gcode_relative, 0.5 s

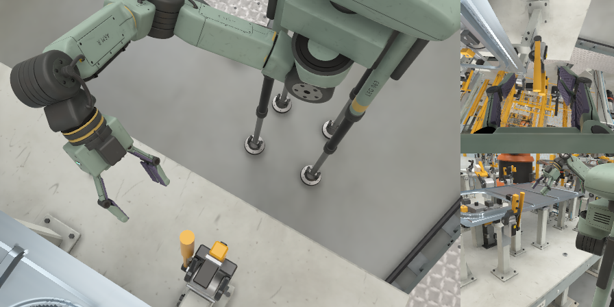R 661 -147 1147, 24 61 -76, -97 15 -18, 80. Camera 708 63 1850, -26 -15 -95, -50 87 0

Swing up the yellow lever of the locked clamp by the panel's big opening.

M2
